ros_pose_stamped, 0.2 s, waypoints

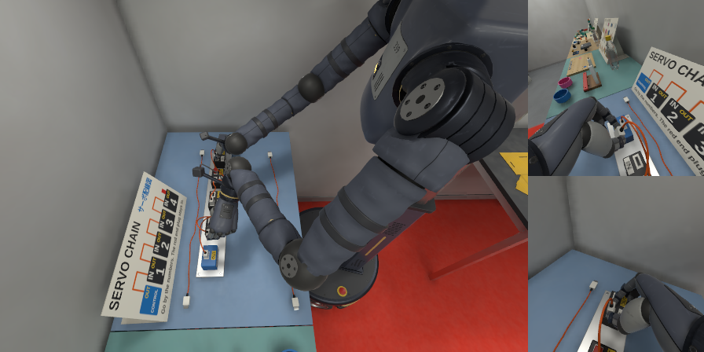R 583 -58 800, 40 11 -91, 27 -96 0, 5, tips 16 33 124, 17 60 126, 7 45 63, -10 43 56, -22 42 51. L 473 281 852, 39 11 -92, 27 -96 0, 6, tips 15 -32 125, 15 -62 126, 7 -45 64, -10 -43 57, -22 -42 52. Base. Camera 256 541 1560, 13 -58 -81, -97 -24 2
right_pose: {position: {x: 0.5831, y: -0.0579, z: 0.8003}, orientation: {x: -0.969, y: -0.132, z: -0.208, w: 0.027}}
right_gripper: {position: 0.0046}
right_thumb: {thumb_x: 0.0155, thumb_y: 0.0330, thumb_z: 0.1241}
right_index: {index_x: 0.0171, index_y: 0.0604, index_z: 0.1257}
right_middle: {middle_x: 0.0066, middle_y: 0.0448, middle_z: 0.0626}
right_ring: {ring_x: -0.0098, ring_y: 0.0429, ring_z: 0.0562}
right_little: {little_x: -0.0217, little_y: 0.0416, little_z: 0.0507}
left_pose: {position: {x: 0.4728, y: 0.2815, z: 0.8522}, orientation: {x: -0.970, y: -0.131, z: -0.204, w: 0.028}}
left_gripper: {position: 0.0059}
left_thumb: {thumb_x: 0.0152, thumb_y: -0.0324, thumb_z: 0.1245}
left_index: {index_x: 0.0152, index_y: -0.0617, index_z: 0.1261}
left_middle: {middle_x: 0.0069, middle_y: -0.0448, middle_z: 0.0637}
left_ring: {ring_x: -0.0103, ring_y: -0.0425, ring_z: 0.0568}
left_little: {little_x: -0.0216, little_y: -0.0418, little_z: 0.0519}
base: {forward: 0.0000, left: 0.0000, turn_left: 0.000}

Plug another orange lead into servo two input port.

right_pose: {position: {x: 0.5815, y: -0.0583, z: 0.7981}, orientation: {x: -0.970, y: -0.131, z: -0.205, w: 0.027}}
right_gripper: {position: 0.0000}
right_thumb: {thumb_x: 0.0181, thumb_y: 0.0628, thumb_z: 0.1112}
right_index: {index_x: 0.0214, index_y: 0.0306, index_z: 0.1107}
right_middle: {middle_x: 0.0065, middle_y: 0.0449, middle_z: 0.0633}
right_ring: {ring_x: -0.0099, ring_y: 0.0430, ring_z: 0.0560}
right_little: {little_x: -0.0215, little_y: 0.0416, little_z: 0.0503}
left_pose: {position: {x: 0.4730, y: 0.2814, z: 0.8522}, orientation: {x: -0.970, y: -0.131, z: -0.204, w: 0.028}}
left_gripper: {position: 0.0000}
left_thumb: {thumb_x: 0.0163, thumb_y: -0.0409, thumb_z: 0.1224}
left_index: {index_x: 0.0161, index_y: -0.0522, index_z: 0.1233}
left_middle: {middle_x: 0.0069, middle_y: -0.0448, middle_z: 0.0638}
left_ring: {ring_x: -0.0105, ring_y: -0.0425, ring_z: 0.0567}
left_little: {little_x: -0.0211, little_y: -0.0418, little_z: 0.0520}
